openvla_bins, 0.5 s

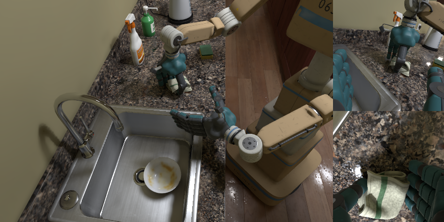R 36 -133 1086, 6 61 79, -56 -63 54, 78, tips 0 -54 180, 43 50 184, 14 50 184, -14 50 184, -43 50 184. L 117 -21 864, -56 -53 64, 76 -63 15, 156, tips 0 97 180, 43 -93 183, 14 -93 183, -14 -93 183, -43 -93 183. Camera 1650, -8 -64 -77

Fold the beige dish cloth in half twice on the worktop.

125 124 130 133 126 131 161 128 119 128 128 134 128 128 134 128 128 134 128 128 134 128 128 128 128 128 128 128 255 128 128 128 128 128 128 128 128 128 128 128 128 128 128 128
